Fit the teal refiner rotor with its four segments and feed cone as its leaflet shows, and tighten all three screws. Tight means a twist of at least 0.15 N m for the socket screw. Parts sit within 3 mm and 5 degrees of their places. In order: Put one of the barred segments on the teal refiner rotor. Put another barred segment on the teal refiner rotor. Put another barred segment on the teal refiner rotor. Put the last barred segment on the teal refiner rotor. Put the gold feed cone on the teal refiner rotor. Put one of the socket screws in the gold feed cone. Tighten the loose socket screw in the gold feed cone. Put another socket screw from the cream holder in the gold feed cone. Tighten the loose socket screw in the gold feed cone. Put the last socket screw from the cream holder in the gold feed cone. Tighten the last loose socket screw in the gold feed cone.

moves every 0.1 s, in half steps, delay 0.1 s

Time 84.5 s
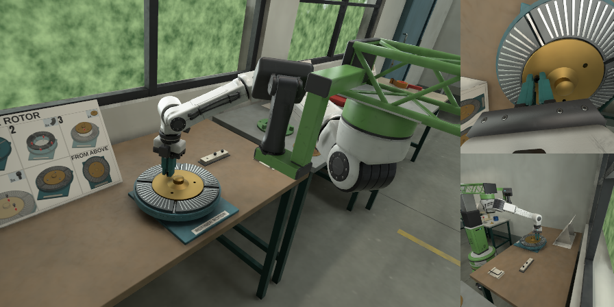C530 R466657480499600500588501452012e546564482

R500500500499606498500
R500500500500606500500e489482491
R500500500500606500500
R500500500500606500500
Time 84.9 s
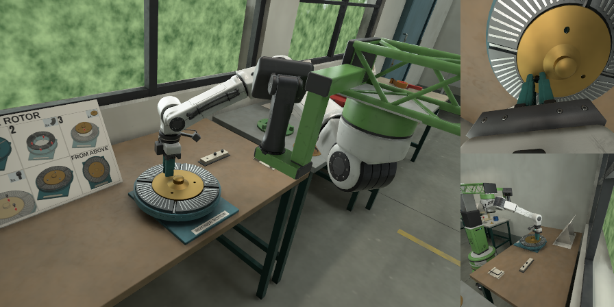C530 R466657480499600500527500404012e544560480

R500500500500604500500e500500500
R500500500500604500500
R500500500500606500500
R500500500500606500500e501504502
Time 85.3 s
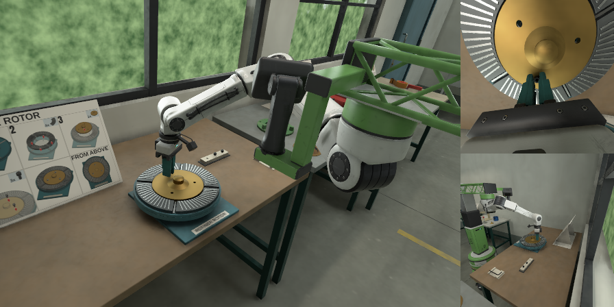C530 R466657480500600500450500413012e543559480

R500500500500606500500
R500500500500606500500
R500500500500606500500e501504502
R500500500500606500500
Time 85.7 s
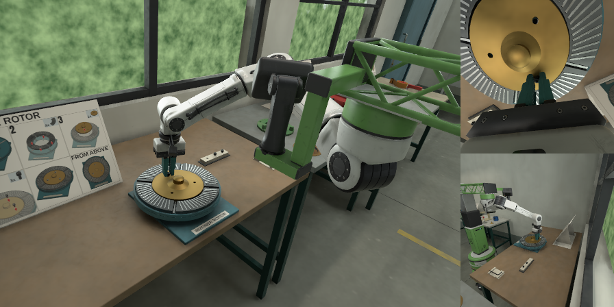C530 R466657480500600500403500475012e543560480

R500500500500606500500
R500500500500606500500
R500500500500606500514e488482489
R500500500500606500506
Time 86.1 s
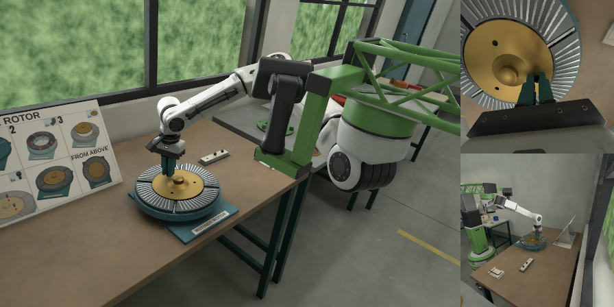C530 R466657480500600500414500552012e542558479

R500500500500600500500e487482487
R500500500500562500500
R502498499500522500500
hold
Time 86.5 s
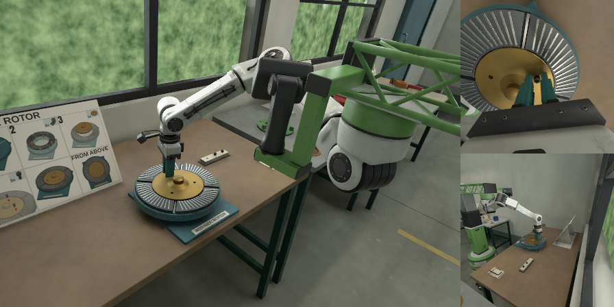C530 R466657480500600500457500590018e540555477

hold
hold
hold
R500500500500454500500
R500500500500408500500e508514509
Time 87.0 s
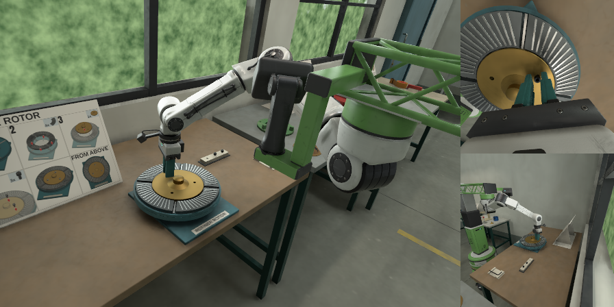C530 R466657480500600500445500584018e541556478

R500500500500390500500
R499498498500390500500
R500500500500390500500e509520511
R500500500500390500500
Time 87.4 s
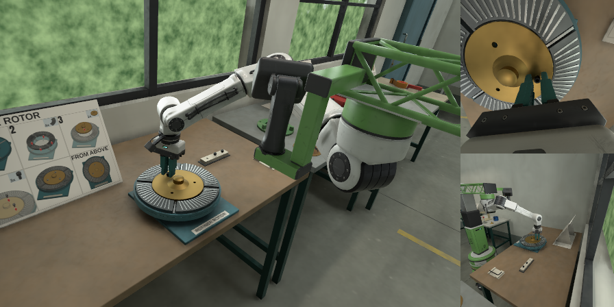C530 R466657480500600500401500517018e543560480

R500500500500390500500e507516507
R500500500500390500500
R500498500500388500500e509512506
R502500499500388500500
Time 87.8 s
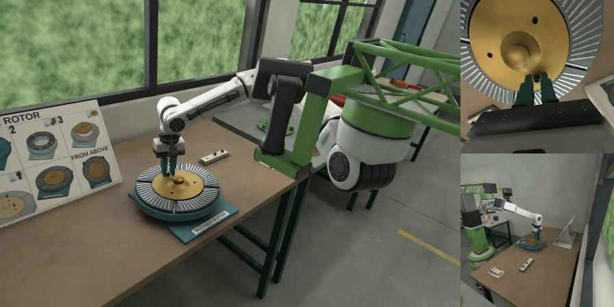C530 R466657480500600500422500438018e545564482

R500500500500390500500e506514506
R500500500500390500500
R499498498500390500500e506516506
R502500499500390500500e505510504
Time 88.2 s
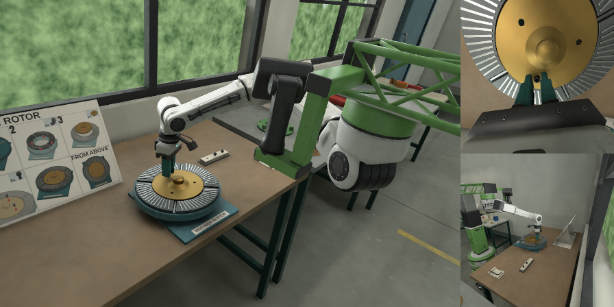C530 R466657480500600500493500400018e547567483

R500498500500390500500
R500500500500390500500e505514504
R500500500500390500500
R500498500500390500500e504508502
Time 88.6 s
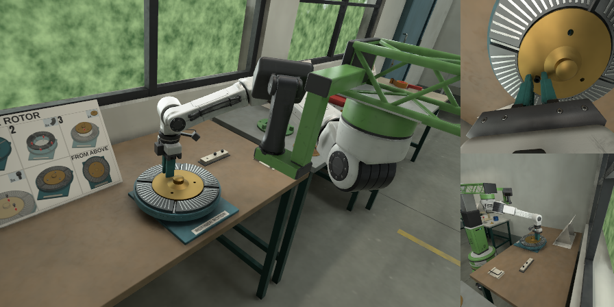C530 R466657480500600500569500427018e548570484

R502500499500390500500
R502500499500388500500e501508502
R500500500500388500500
R498498501501390502500e501508502
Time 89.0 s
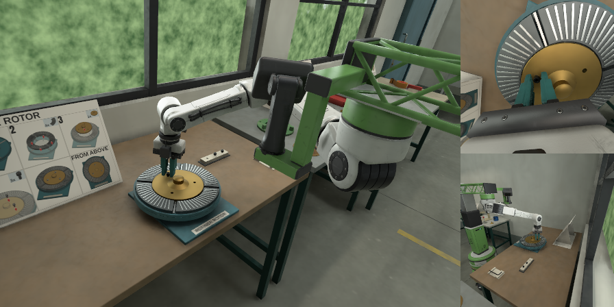C530 R466657480500600499600500502018e548573484

R500500500500390500500
R502500499500390500500e503502501
R502500499500390500500
R500498500500390500489e501508502
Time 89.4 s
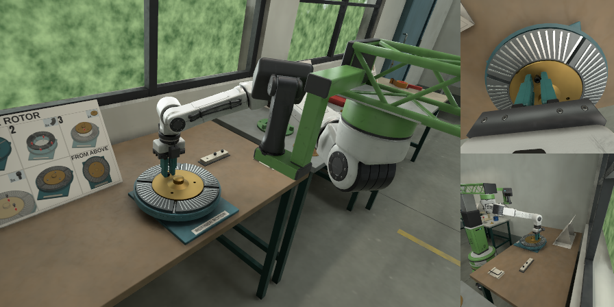C530 R466657480500600500566500575018e549574485

R500498500500390500500
R500498500500398500500e503502501
R500500500500436500500
R500500500500484500500
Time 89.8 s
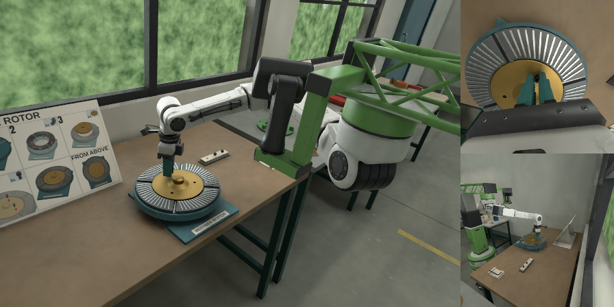C530 R466657480501600500503500600012e549575485

R500500500500542500500
R500500500500588500495e502492499
R500500500500608500500
R500500500500610500500e499490498
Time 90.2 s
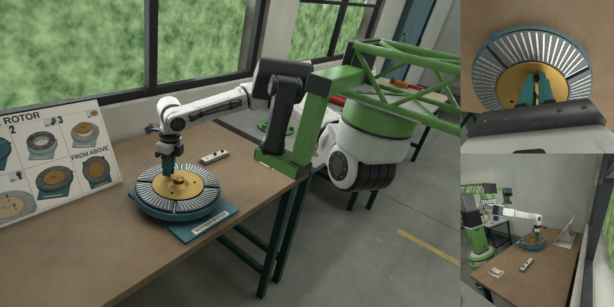C530 R466657480501600500553500585012e549574485

R499500498500610500500
R499500498500610500500e499492498
R499500498500610500500
R500500500500610500500e499490498
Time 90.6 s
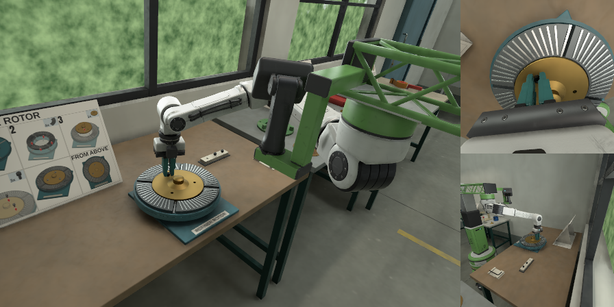C530 R466657480500600499598500518012e548573485

R500500500500610500500
R500500500500610500500e496490498
R500500500500610500500
R500500500500610500500e495486496
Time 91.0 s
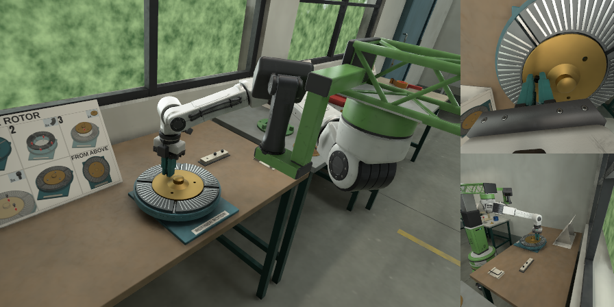C530 R466657480500600500580500440012e548571484

R500500500500612500500
R500500500500610500500e495488496
R500500500500610500500
R500500500500610500500e492488496
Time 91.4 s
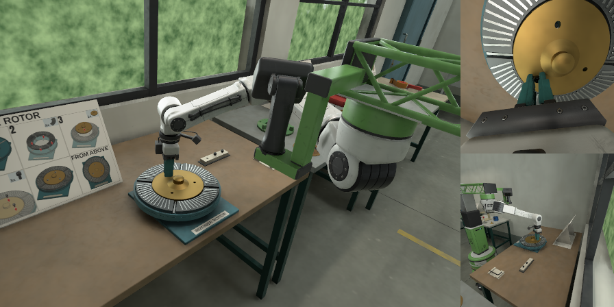C530 R466657480500600500509500400012e547568483

R500500500500610500500
R500500500500610500500e491484494
R500500500500612500500
R500500500500612500500e493482493
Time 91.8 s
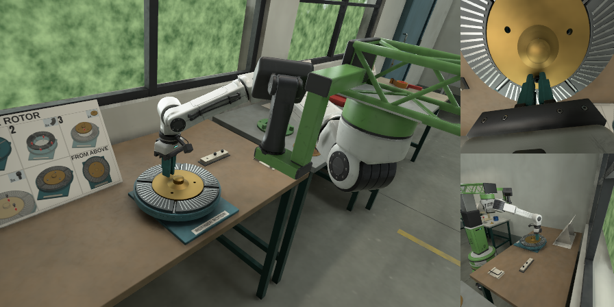C530 R466657480500600500432500426012e546565482

R500500500500610500500
R500500500500610500500e490484492
R500500500500610500500
R500500500500610500500e489484491
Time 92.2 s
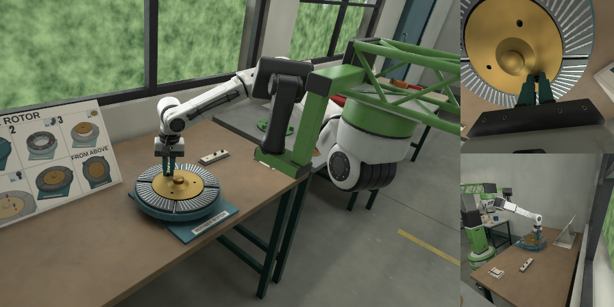C530 R466657480500600500400500500012e544562481

R500500500500610500500
R500500500500610500500e488480489
R500500500500610500500
R500500500500604500515e488482489
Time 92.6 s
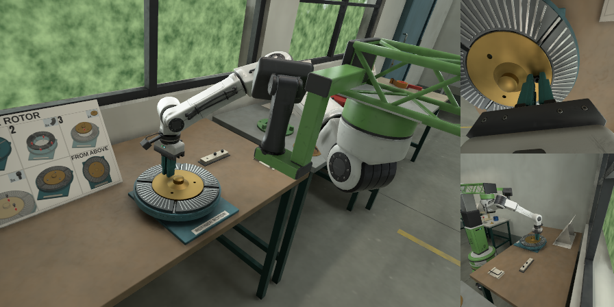C530 R466657480500600500433500574012e542557479

R500500500500564500507
R500500500500522500500
R500500500500504500500
hold
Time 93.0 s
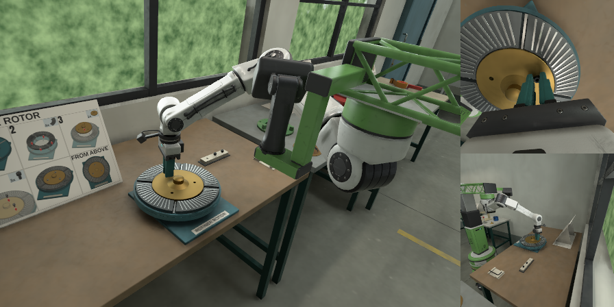C530 R466658480500600500457500590022e541556478

hold
hold
hold
R502500499500454500500
R502500499500408500500e509518511
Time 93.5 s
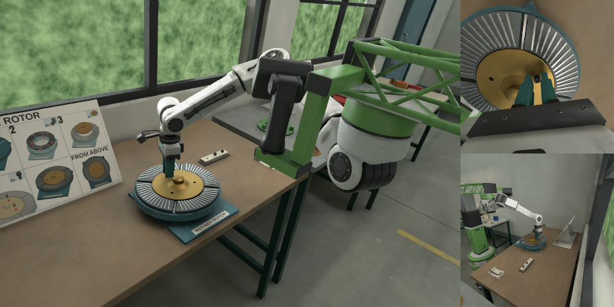C530 R466658480500600500453500588019e541557478

R500500500500390500500
R499498498500390500500e508516509
R500500500500390500500
R500500500500390500500e507516507
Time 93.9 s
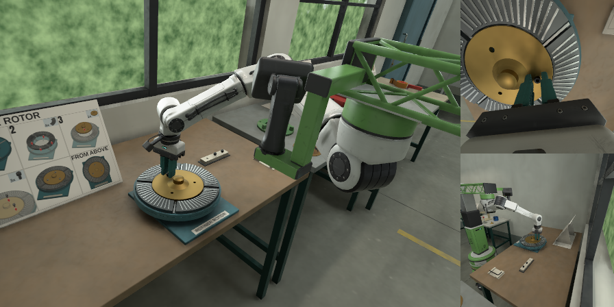C530 R466657480500600501404500527019e544561480

R500500500500390500500
R500498500500390500500e507516507
R502500499500390500500
R500500500500388500500e506514506
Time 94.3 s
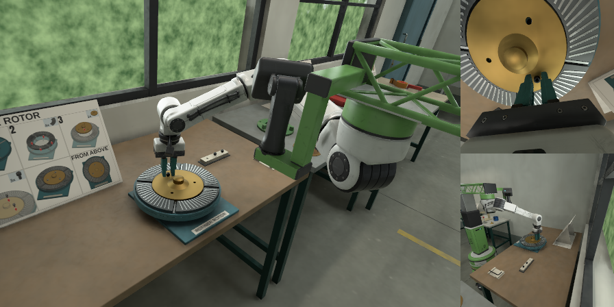C530 R466658480500600500415500447019e546565482

R500500500500388500500
R499498498500390500500e505510504
R502500499500390500500
R500498500500390500500e505512504
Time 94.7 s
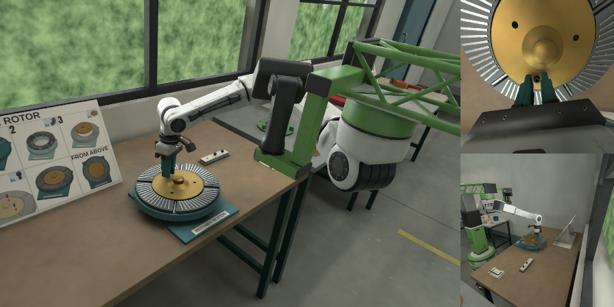C530 R466658480499600500483500402019e547568483

R500500500500390500500
R500500500500390500500e504508502
R502500499500390500500
R500498500502390499500e501510502
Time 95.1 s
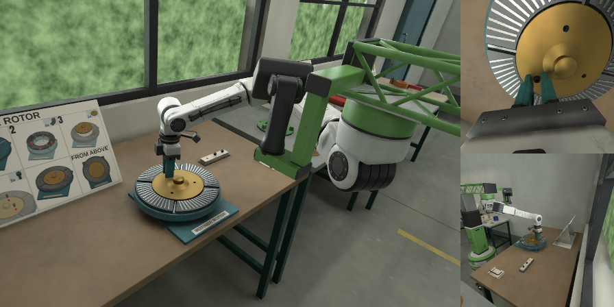C530 R466658480500600499561500421019e548570484

R500500500500390500500
R499500498500390500500e501510502
R500500500501390502500
R500498500501388502500e504506502
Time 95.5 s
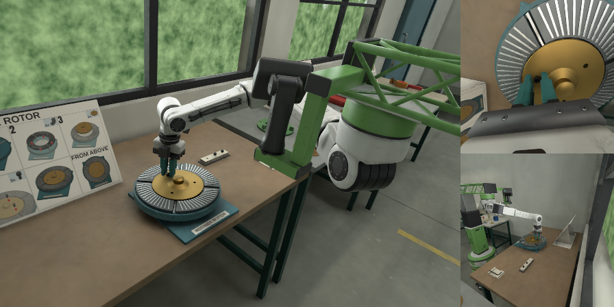C530 R466658480500600500600500491019e548573485

R502500499500388500500
R502498499500390500500e498506501
R500500500500390500500
R500498500500390500489e500502500
